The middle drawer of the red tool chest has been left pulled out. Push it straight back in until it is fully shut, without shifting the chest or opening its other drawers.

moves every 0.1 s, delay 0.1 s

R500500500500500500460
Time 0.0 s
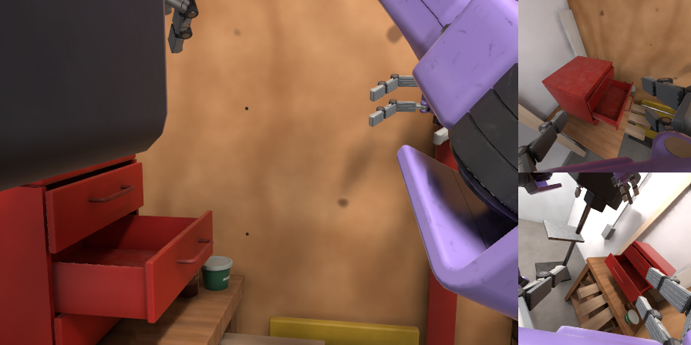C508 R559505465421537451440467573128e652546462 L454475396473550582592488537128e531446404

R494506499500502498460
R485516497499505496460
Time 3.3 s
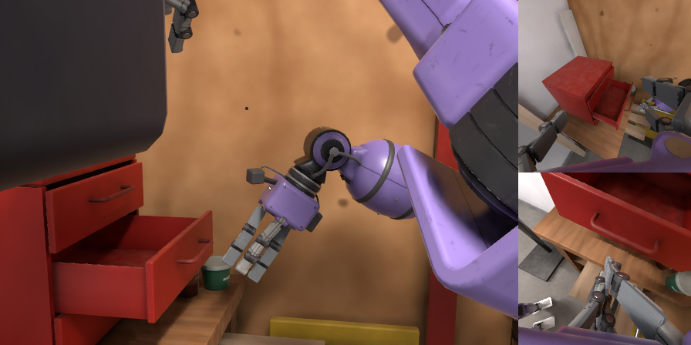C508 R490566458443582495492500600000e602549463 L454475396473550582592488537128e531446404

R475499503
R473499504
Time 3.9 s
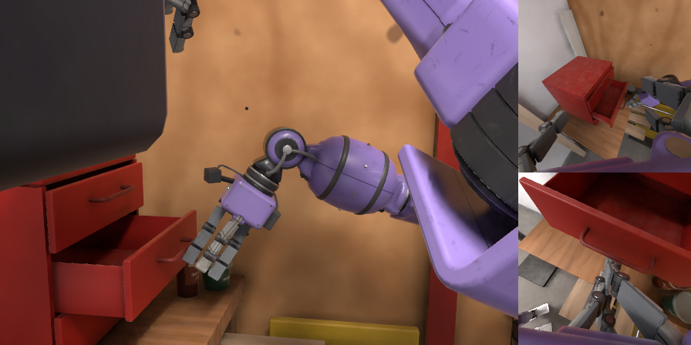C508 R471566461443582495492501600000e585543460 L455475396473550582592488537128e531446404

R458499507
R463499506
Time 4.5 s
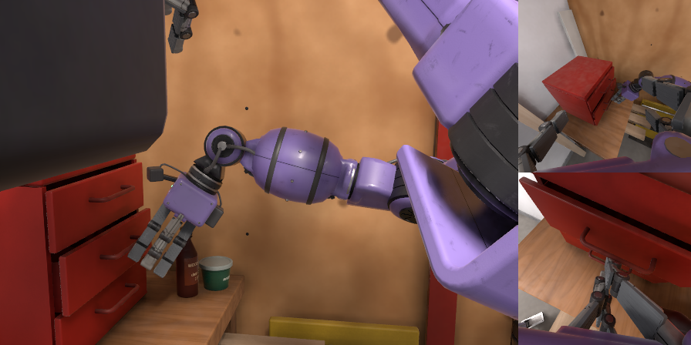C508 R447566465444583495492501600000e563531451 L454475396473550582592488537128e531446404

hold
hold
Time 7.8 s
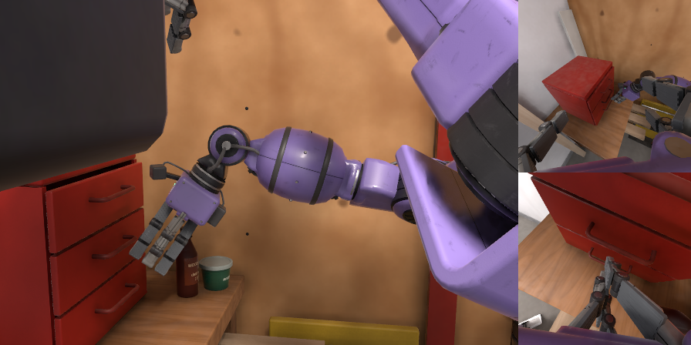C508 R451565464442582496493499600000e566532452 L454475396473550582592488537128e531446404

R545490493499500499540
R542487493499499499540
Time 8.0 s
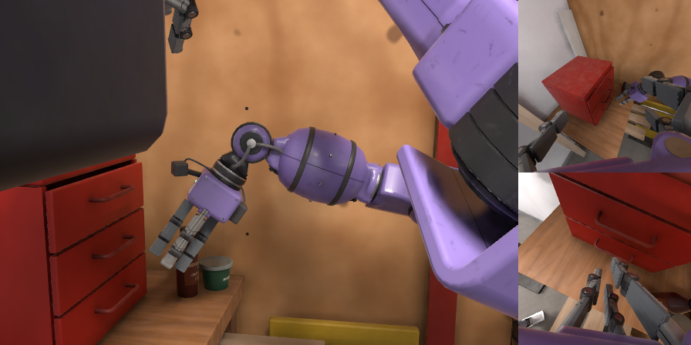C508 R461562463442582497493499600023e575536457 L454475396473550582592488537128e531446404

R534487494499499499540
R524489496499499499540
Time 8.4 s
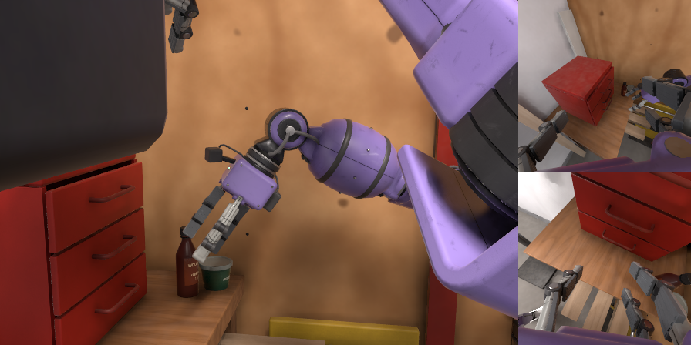C508 R474557460442581496493499600091e587539463 L454475396473550582592488537128e531446404

R500501499499499499528
hold
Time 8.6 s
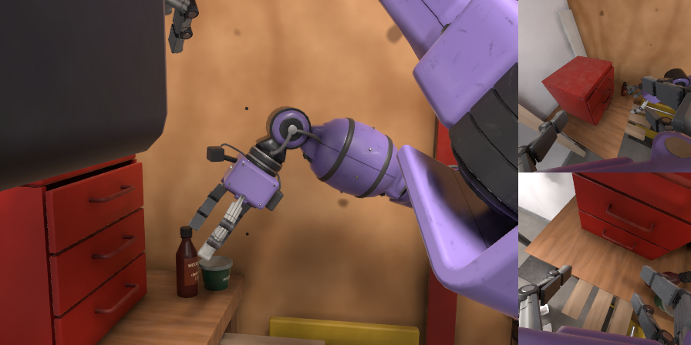C508 R474557460442582496493499600122e588539463 L454475396473550582592488537128e531446404

hold
hold
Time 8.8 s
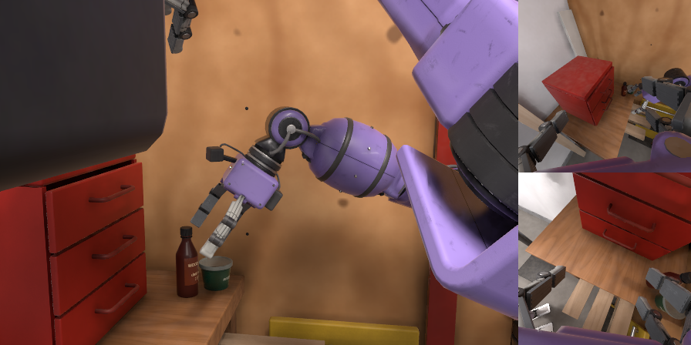C508 R474557460443582495492500600128e587538463 L454475396473550582592488537128e531446404

hold
hold
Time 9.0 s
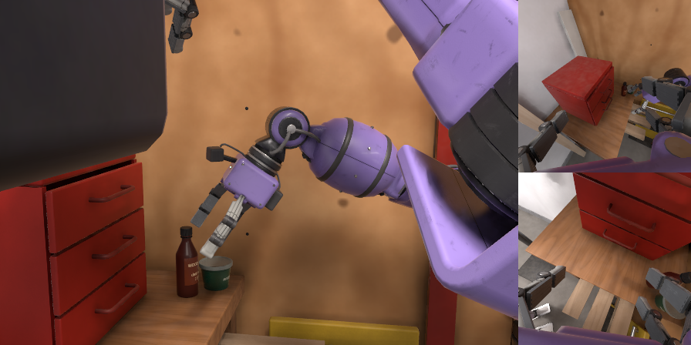C508 R474557460443582495492500600128e587538463 L454475396473550582592488537128e531446404

hold
hold
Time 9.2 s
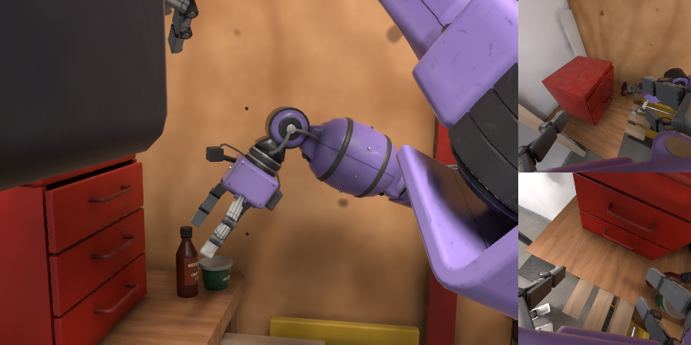C508 R474557460443582495492500600128e587538463 L454475396473550582592488537128e531446404

hold
hold
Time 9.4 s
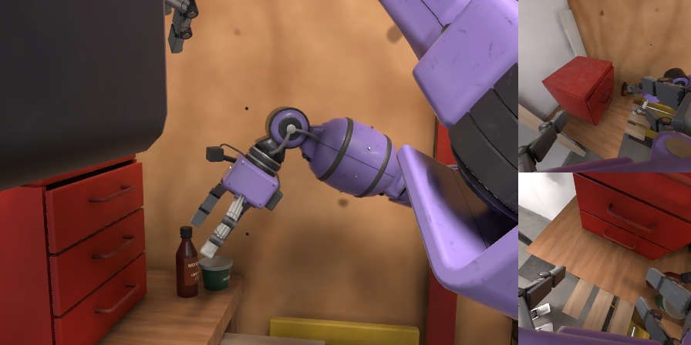C508 R474557460443582495492500600128e587538463 L454475396473550582592488537128e531446404

done
